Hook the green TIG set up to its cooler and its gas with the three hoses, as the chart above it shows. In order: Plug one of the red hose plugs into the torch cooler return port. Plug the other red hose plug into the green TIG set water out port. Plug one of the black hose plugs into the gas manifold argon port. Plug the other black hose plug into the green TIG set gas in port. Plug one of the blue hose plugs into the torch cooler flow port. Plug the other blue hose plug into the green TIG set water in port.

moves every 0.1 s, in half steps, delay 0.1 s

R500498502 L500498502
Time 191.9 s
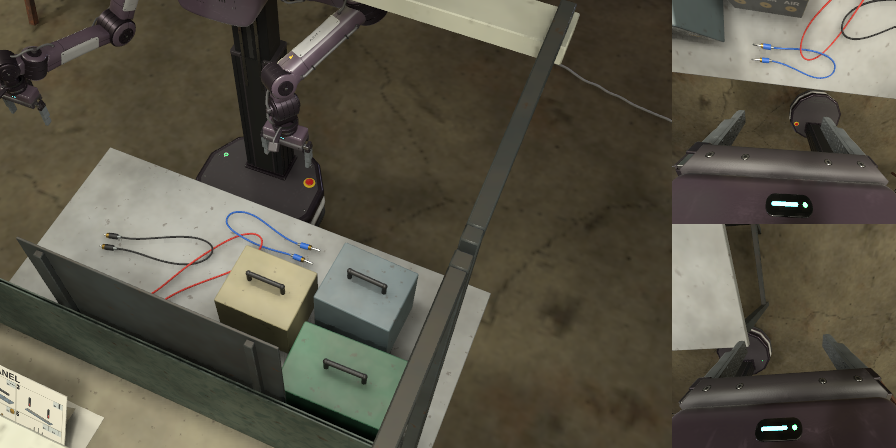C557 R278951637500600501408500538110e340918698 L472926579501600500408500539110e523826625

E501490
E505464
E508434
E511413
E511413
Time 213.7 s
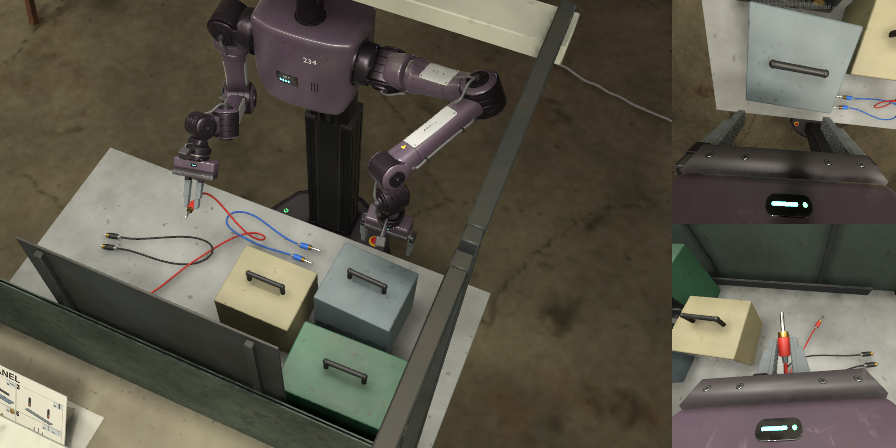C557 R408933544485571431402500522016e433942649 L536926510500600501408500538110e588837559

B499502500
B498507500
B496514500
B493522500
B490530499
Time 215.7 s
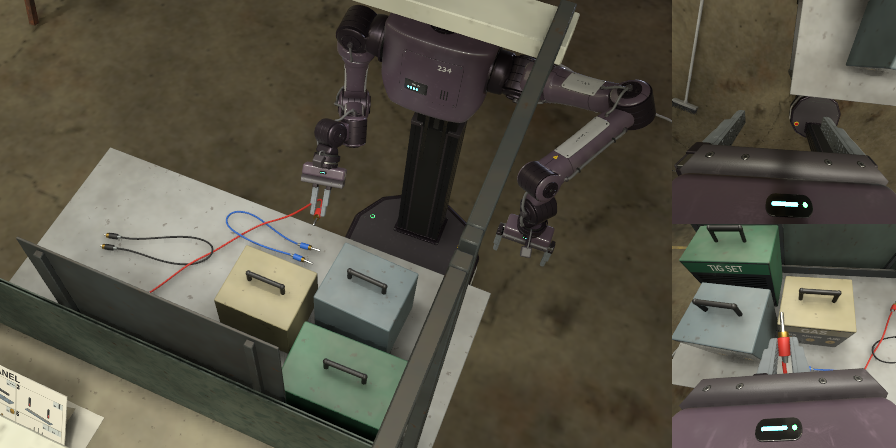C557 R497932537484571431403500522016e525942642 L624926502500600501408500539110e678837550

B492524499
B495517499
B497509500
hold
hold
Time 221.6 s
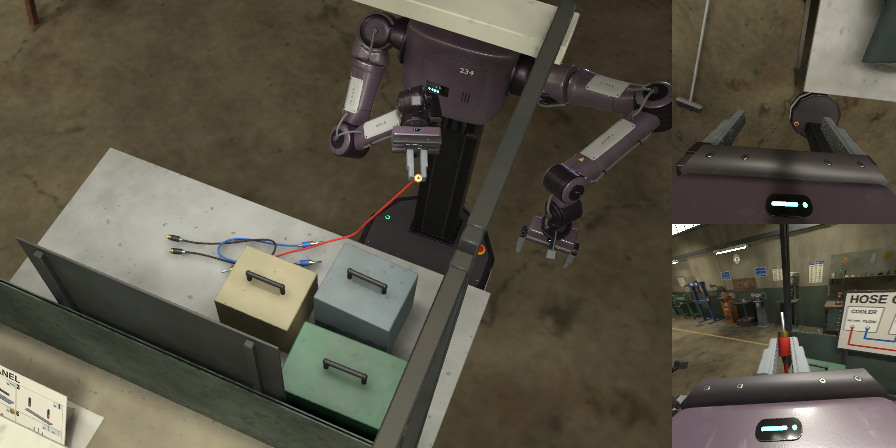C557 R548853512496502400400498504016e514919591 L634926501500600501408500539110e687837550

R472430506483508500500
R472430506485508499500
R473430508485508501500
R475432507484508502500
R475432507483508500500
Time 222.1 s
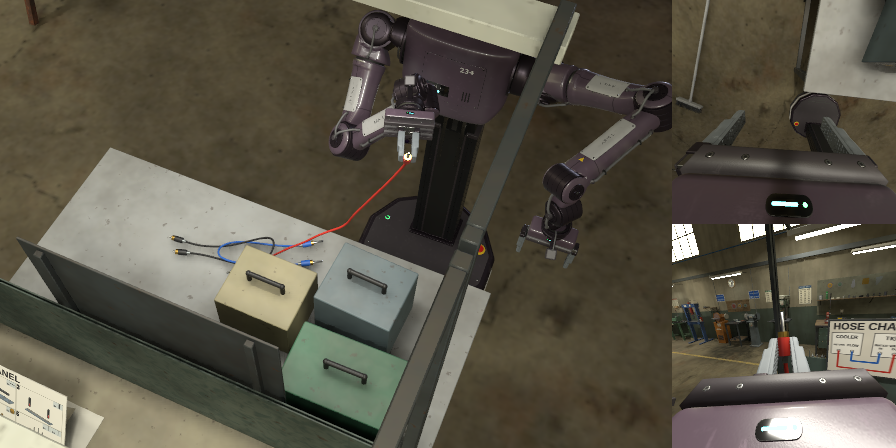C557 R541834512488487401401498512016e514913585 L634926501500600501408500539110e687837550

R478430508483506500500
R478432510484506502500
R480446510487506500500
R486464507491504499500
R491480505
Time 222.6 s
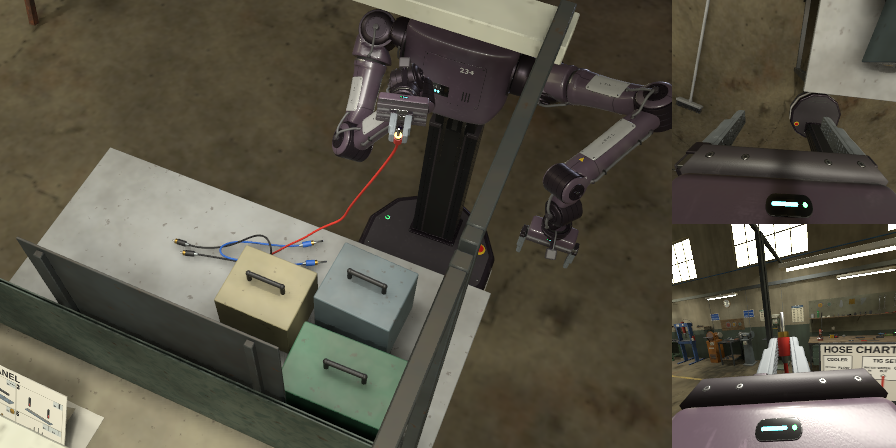C557 R535819513483475405401500517016e516909581 L634926501500600501408500539110e687837550

hold
hold
R500498506
hold
hold
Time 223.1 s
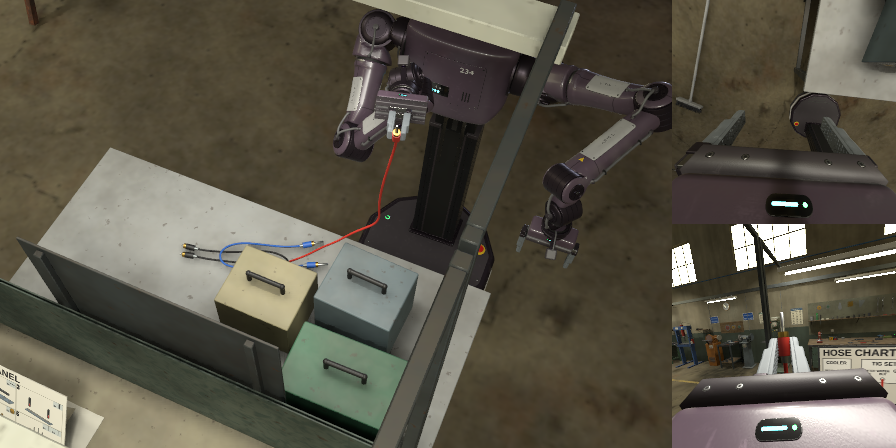C557 R535818513483475405401500517016e516909581 L634926501500600501408500539110e687837550

hold
R498500507
hold
R500498506
hold
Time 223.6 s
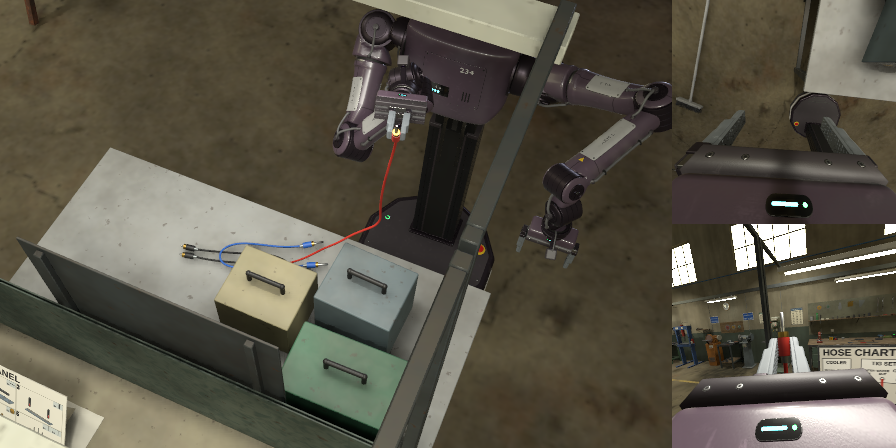C557 R535818513483475405401500517016e516909581 L634926501500600501408500539110e687837550

hold
hold
hold
hold
hold
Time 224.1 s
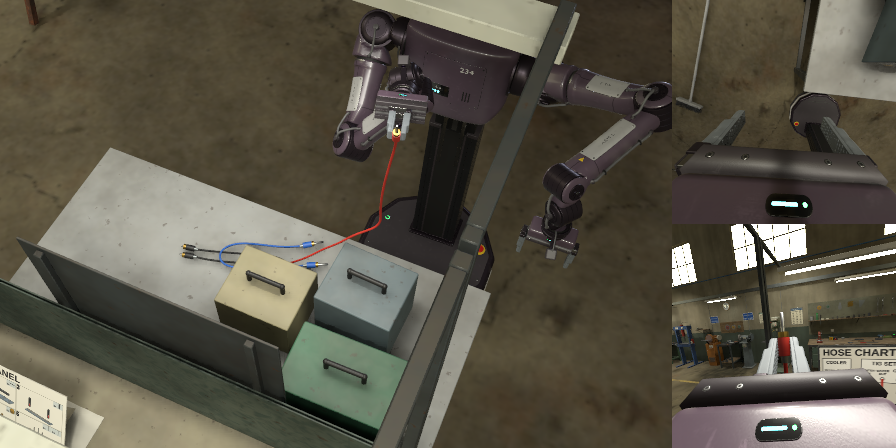C557 R535818513483475405401500517016e516909581 L634926501500600501408500539110e687837550

hold
R515500505500498500500
R534504504500494500500
R553508504502490499500
R565512501504488500500
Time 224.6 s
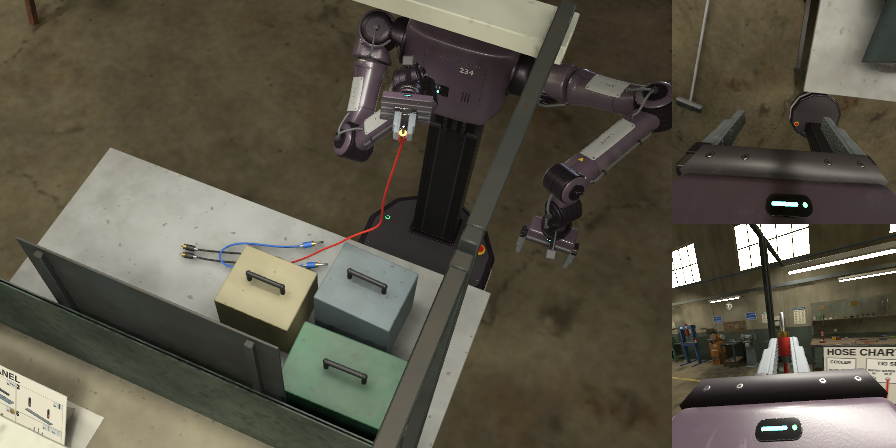C557 R542820513487476404401500513016e518908580 L634926501500600501408500539110e687837550

R571512501504486500500
R569510502503486501500
R567510503502486499500
R568510504504486499500
R568512504504486500500e525504499
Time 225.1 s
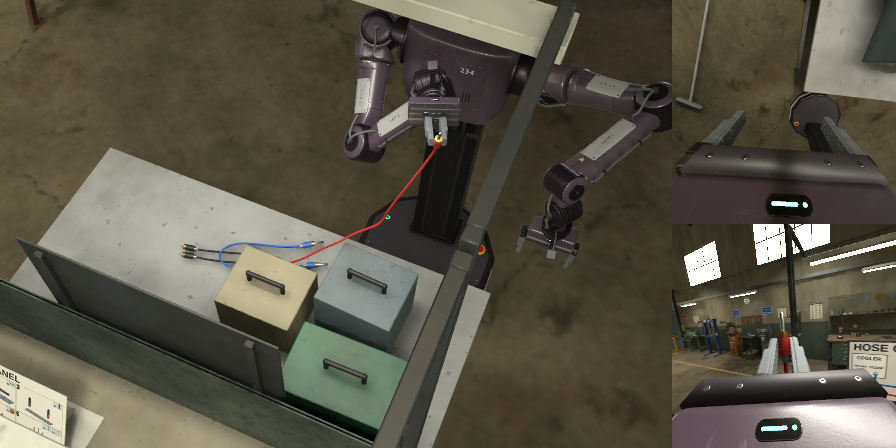C557 R561823512500479402400500500016e525908578 L634926501500600501408500539110e687837550

R568514504503486501500e511502500
R567514503502486499500
R566512501503486501500e520506501
R555510503503488501500e506500500
R536510504502492499500
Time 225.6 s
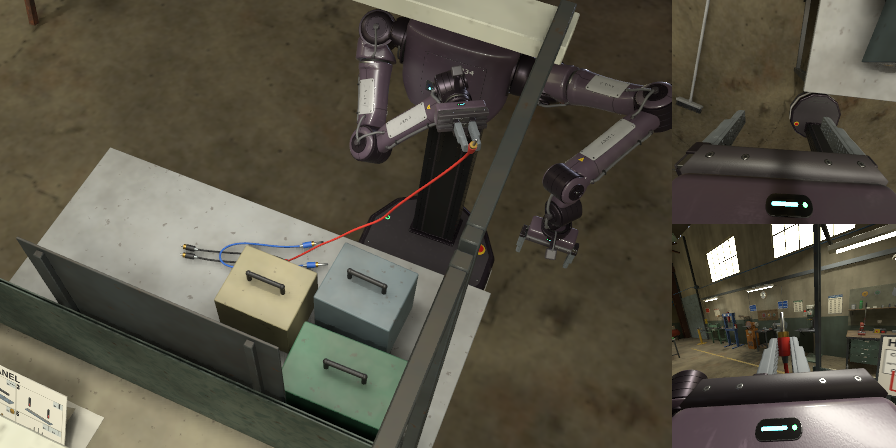C557 R579827511512482402401499488016e527907578 L634926501500600501408500539110e687837550

R517504504
hold
hold
hold
hold
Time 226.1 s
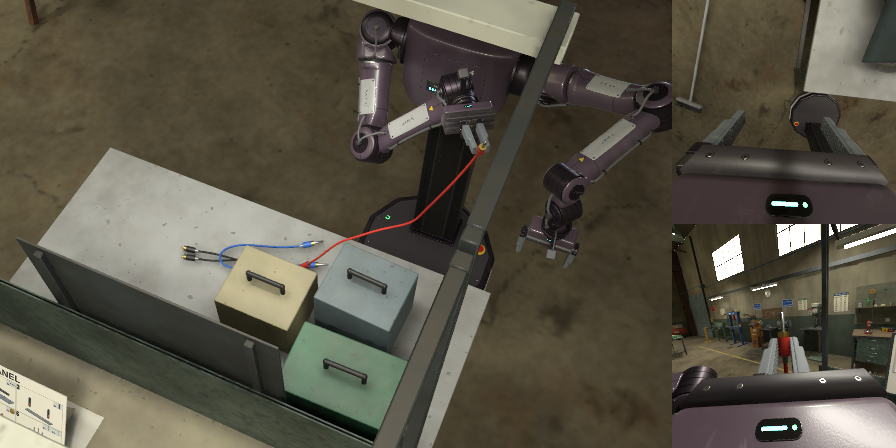C557 R581828511514482402401500486016e528908578 L634926501500600501408500539110e687837550

hold
hold
hold
R497516503504500500500
R496536501507502502500
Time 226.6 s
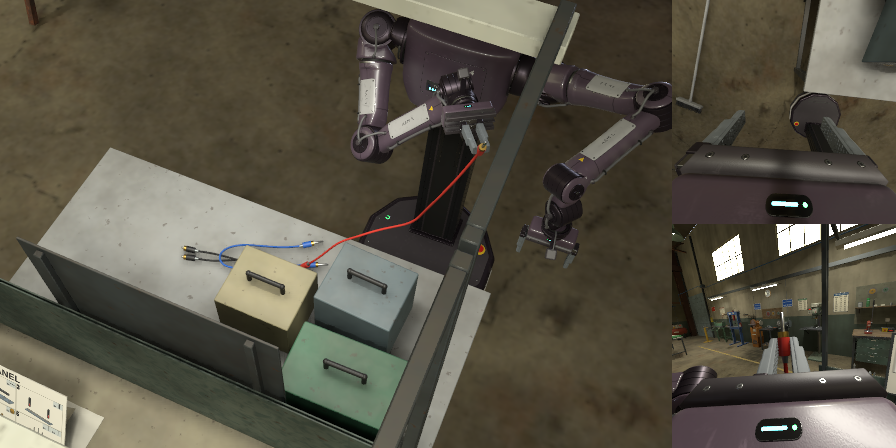C557 R581830511514484402401500486016e528908578 L634926501500600501408500539110e687837550

R495556498511502500500
R495570493513502501500
R498576494515502501500
R500576496515502501500
R500576494516502503500
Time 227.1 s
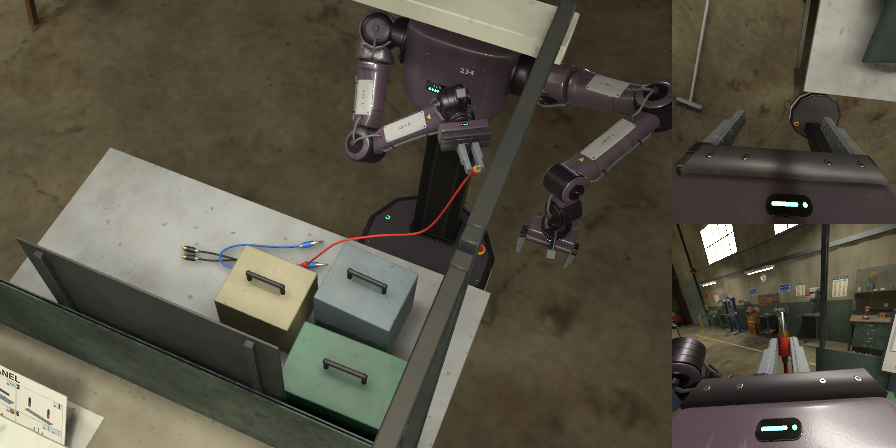C557 R580849508512496401401500488016e524914583 L634926501500600501408500539110e687837550

R499574492516500503500
R497576493515502501500
R496576495515502501500
R496574495515502501500
R497570493516500503500
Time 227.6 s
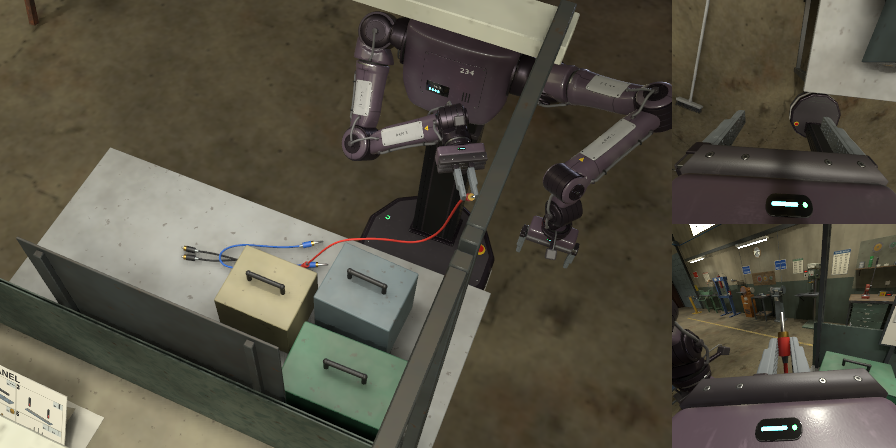C557 R580870505510511401401500490016e522922591 L634926501500600501408500539110e687837550

R498554494511500502500
R497536497509502501500
R498516501
hold
hold
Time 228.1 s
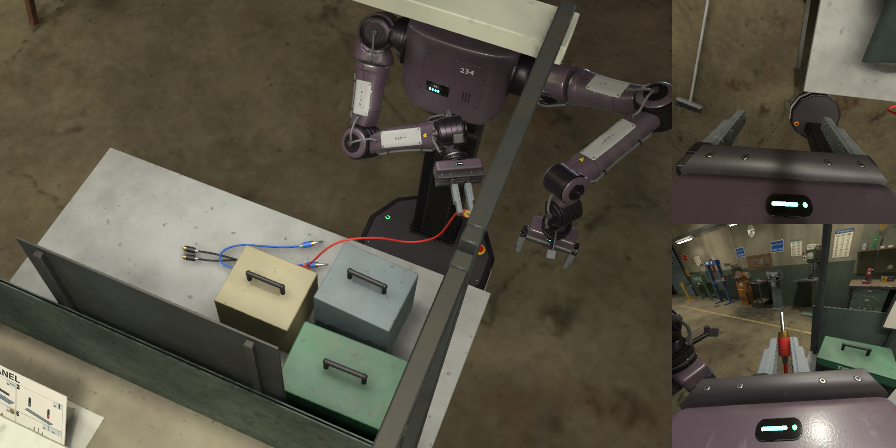C557 R580879503510518402400500490016e523925594 L634926501500600501408500539110e687837550

hold
hold
hold
R498496505
hold
hold
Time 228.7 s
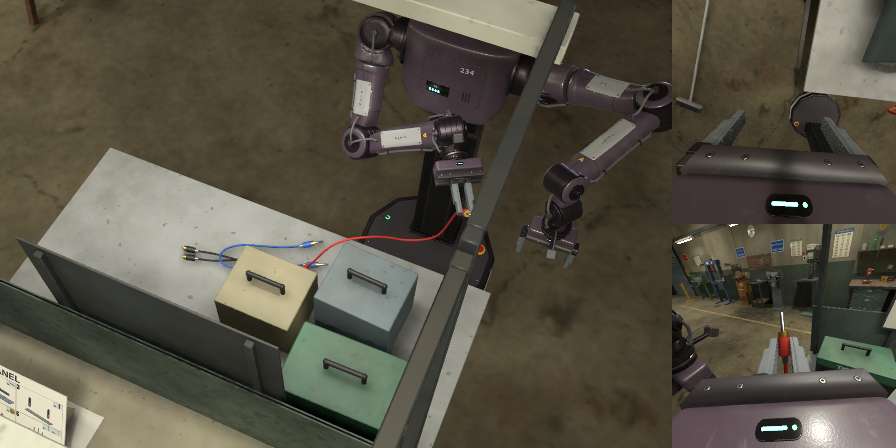C557 R579879503510518402400500490016e523925594 L634926501500600501408500539110e687837550

hold
R493482509496502500500
R486462514494502500500
R478444515492504501500
R473434514489508500500
R470430518489508500500e472442455
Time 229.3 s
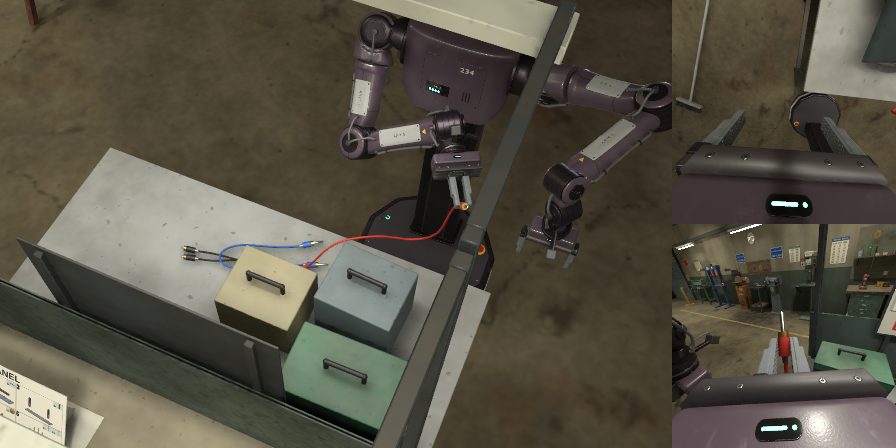C557 R576870505507513401400499493016e519918588 L634926501500600501408500539110e687837550

R469430520489508500500
R466430523487508500500e462430461
R466434523487508500500e446410465
R465432526489508500500e427382470
R464432529489508500500
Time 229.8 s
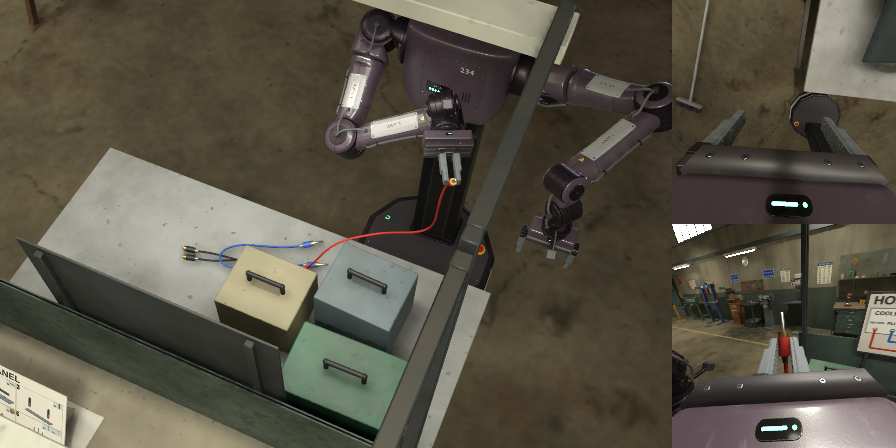C557 R567852510500501400400499500016e504892577 L634926501500600501408500539110e687837550

R466432528489508500500e437396504
R468430529489506500500
R469432526488506502500e471480515
R466432523488508502500e477500517
R462436523487508500500
